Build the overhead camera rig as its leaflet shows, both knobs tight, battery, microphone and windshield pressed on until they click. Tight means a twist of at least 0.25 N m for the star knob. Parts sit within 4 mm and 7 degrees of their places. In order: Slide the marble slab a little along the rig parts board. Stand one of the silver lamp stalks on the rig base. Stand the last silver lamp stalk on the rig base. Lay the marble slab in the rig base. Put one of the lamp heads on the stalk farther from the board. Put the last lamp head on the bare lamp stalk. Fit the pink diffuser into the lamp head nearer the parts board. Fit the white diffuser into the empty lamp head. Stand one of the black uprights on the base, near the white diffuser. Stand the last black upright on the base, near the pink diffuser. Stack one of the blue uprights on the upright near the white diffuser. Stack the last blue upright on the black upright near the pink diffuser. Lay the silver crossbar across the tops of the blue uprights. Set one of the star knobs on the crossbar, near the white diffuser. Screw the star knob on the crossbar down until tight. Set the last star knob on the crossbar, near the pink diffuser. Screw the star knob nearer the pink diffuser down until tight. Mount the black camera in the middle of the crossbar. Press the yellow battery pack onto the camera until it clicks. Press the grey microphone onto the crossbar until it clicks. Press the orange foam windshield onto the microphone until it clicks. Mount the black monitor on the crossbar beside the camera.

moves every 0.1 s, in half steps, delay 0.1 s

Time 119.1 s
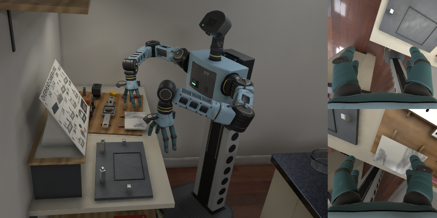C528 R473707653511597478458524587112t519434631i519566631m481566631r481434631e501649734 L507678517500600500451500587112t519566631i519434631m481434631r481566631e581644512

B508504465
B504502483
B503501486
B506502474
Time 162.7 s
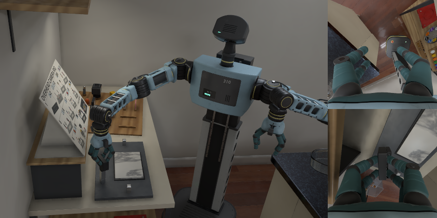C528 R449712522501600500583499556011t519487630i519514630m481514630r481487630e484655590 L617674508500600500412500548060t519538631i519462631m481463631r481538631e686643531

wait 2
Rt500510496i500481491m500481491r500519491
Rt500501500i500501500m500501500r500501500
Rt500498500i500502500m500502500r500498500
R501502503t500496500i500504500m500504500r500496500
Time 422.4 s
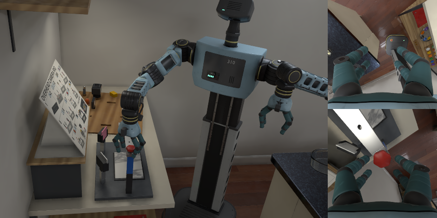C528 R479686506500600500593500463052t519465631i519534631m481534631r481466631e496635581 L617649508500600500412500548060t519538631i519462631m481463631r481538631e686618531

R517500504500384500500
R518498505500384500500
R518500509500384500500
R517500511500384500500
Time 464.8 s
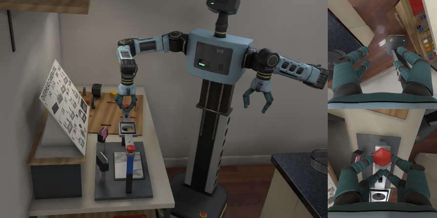C528 R468686594500600501598500519030t518477630i519524631m481507631r481497631e462632670 L612649550500600500412500548060t519538631i519462631m481463631r481538631e681618572

R492498505499550502500t500514496i502478492
R492498505500550500500i502478492
R492498505500550500500i502478492
R491498506500550500500i502478492
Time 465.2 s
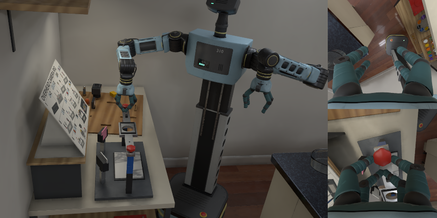C528 R467685594500600501599500490030t518477630i519524631m481507631r481497631e462633670 L612649550500600500412500548060t519538631i519462631m481463631r481538631e681618572

R493498507500550500500i502478492
R493498507500550500500i502478492
R495498508500550500500i502478492
R495498508500550500500i502478492
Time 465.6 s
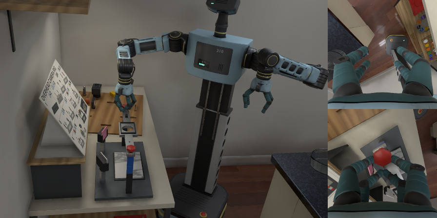C528 R465685594500600501592500461030t518477630i519524631m481507631r481497631e462633671 L612649550500600500412500548060t519538631i519462631m481463631r481538631e681618572

R495498508499550502500i502478492
R495498508499550502500i502478492
R495498508500546500500i502478492
R495498508500540500500t500511496i502481493m500481490r500518489
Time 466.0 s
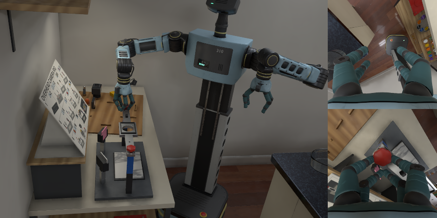C528 R464685595500600500577500436030t518477630i519524631m481507631r481497631e462633672 L611649550500600500412500548060t519538631i519462631m481463631r481538631e681618572

R498498506500526500500t500507499i502488497m500488495r500512494
Rt500505499i502490497m500490495r500510495
Ri502490497
Ri502490497
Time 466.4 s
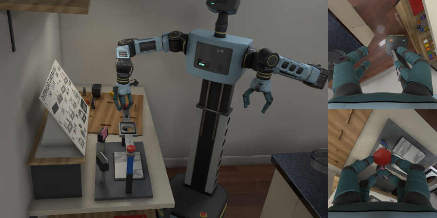C528 R463685596500600500564500423031t518477631i519524631m481508631r481497631e462633672 L611649550500600500412500548060t519538631i519462631m481463631r481538631e681618572

Ri502490497m500489495
Ri502490498
Rt500503500i501495499m500494498r500505498
Rt500499500i500500499m500501500r500501500
Rt500498500i500502500m500502500r500498500
Rt500496500i500504500m500504500r500496500
Rt500490500i500510501m500515500r500484500
Rt500485500i500515500m500523500r500471500
Rt501489500i500509500
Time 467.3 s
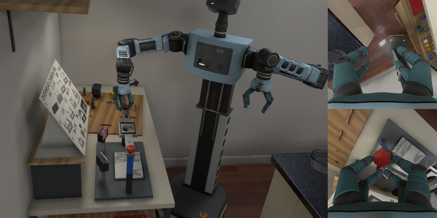C528 R463685596500600500564500423040t518472631i519528631m481513631r481492631e462633672 L612649550500600500412500548060t519538631i519462631m481463631r481538631e681618572

Rt501498500i500502500
Rt501504500i500497500
hold
hold
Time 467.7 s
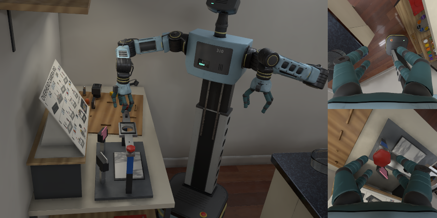C528 R463685596500600500564500423056t519463631i519536631m481533631r481467632e462633672 L612649550500600500412500548060t519538631i519462631m481463631r481538631e681618572

hold
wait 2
R502500501500488500500
R503500499500472500500
R507500497500448500500
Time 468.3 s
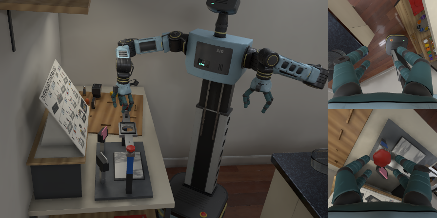C528 R463685596500600501566500425052t519466631i519534631m481534631r481466631e462633672 L612649550500600500412500548060t519538631i519462631m481463631r481538631e681618572

R510498495500428500500
R515498495500408500500e501492491
R518498495500394500500
R519498496500386500500
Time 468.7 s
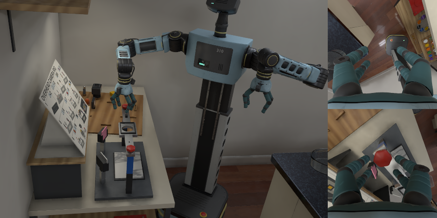C528 R465685595500600501591500460052t519466631i519534631m481534631r481466631e462633671 L612649550500600500412500548060t519538631i519462631m481463631r481538631e681618572

R520500499500384500500
R519498503500382500500
R519498508500382500500
R517498511500382500500
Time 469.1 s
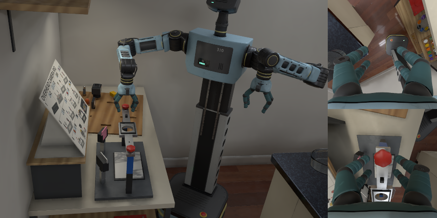C528 R468685594500600501596500526052t519466631i519534631m481534631r481466631e462632671 L612649550500600500412500548060t519538631i519462631m481463631r481538631e681617573

R516498513500384500500
R513500516500384500500
R512500518500384500500
R510500518500382500500
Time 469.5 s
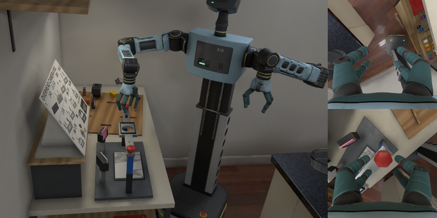C528 R471685596499600500558500582052t519466631i519534631m481534631r481466631e461631672 L612649550500600500412500548060t519538631i519462631m481463631r481538631e681617573

R507498519500382500500
R503498521500382500500
R500498522500384500500
R496500521500384500500
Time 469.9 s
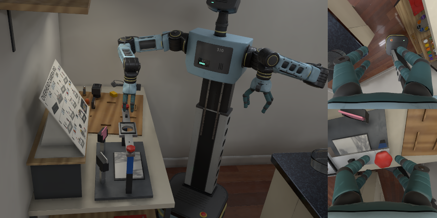C528 R471685599499600500492500600052t519466631i519534631m481534631r481466631e461631675 L612649550500600500412500548060t519538631i519462631m481463631r481538631e681617573

R494500520500384500500
R491500518500382500500
R487498516500382500500
R484498513500382500500
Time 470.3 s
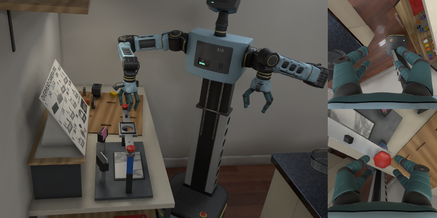C528 R470685602499600499431500572052t519466631i519534631m481534631r481466631e461630678 L612649550500600500412500548060t519538631i519462631m481463631r481538631e681617573

R483498511500382500500
R483498508500384500500e498490503
R482500505500384500500
R482500502500382500500
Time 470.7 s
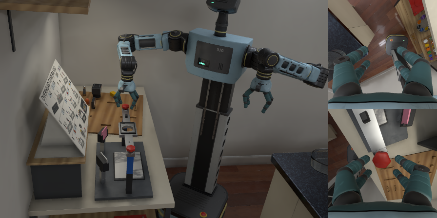C528 R467685603500600499401500512052t519466631i519534631m481534631r481466631e461629680 L612649550500600500412500548060t519538631i519462631m481463631r481538631e681617573

R482498498499382502500
R484498495499382502500
R487498491499384502500
R489500491502392501500
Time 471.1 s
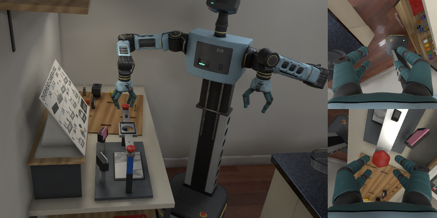C528 R464685603500600499416500446052t519466631i519534631m481534631r481466631e461628680 L611649550500600500412500548060t519538631i519462631m481463631r481538631e681618572

R491500492502404501500
R494500494500424500500
R496498495500444500500
R499498497499466502500
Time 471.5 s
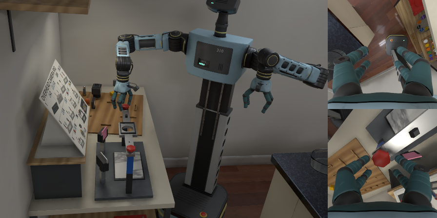C528 R463685601500600500452500412052t519466631i519534631m481534631r481466631e461628678 L612649550500600500412500548060t519538631i519462631m481463631r481538631e681618572

R500498500
hold
R501498503500500500500
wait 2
R503500502t500503499i500496499m500496499r500504499
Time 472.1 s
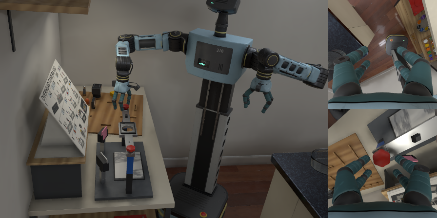C528 R462685600500600500465500406052t519466631i519534631m481534631r481466631e461628677 L612649550500600500412500548060t519538631i519462631m481463631r481538631e681618572

R505502503t500508499i500488498m500487498r500513498
Rt500505500i500495500m500495500r500505500
Rt500504500i500496500m500496500r500505500
Rt500504501i500497501m500497501r500504501
Rt500504500m500496500
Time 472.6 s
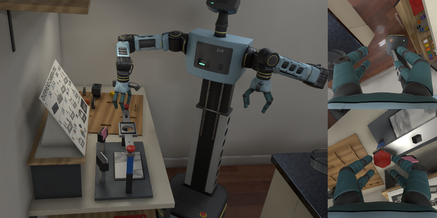C528 R463685601500600500465500406039t519472631i519527630m481526631r481473631e461628678 L612649550500600500412500548060t519538631i519462631m481463631r481538631e681618572

Rt500504500i500496500m500496500r500505500
Rt499500500i500501500m500495500r500505500
Rr500505500
Rm500496500r500505500
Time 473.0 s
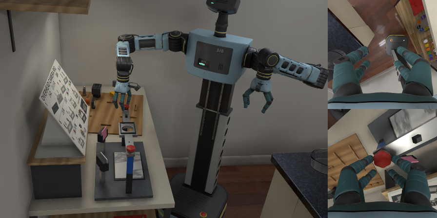C528 R463685601500600500465500406036t519474631i519526631m481522631r481479631e461628678 L612649550500600500412500548060t519538631i519462631m481463631r481538631e681618572

Rm500495500r500505500
Rr500505500
Rm500496500r500505500
Rm500495500r500505500
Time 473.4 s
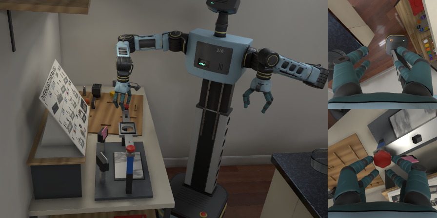C528 R463685601500600500465500406037t518474631i519527631m481517631r481484631e461628678 L612649550500600500412500548060t519538631i519462631m481463631r481538631e681618572

Rr500505500
Rm500496500r500505500
Rm500495500r500505500
Rr500505500
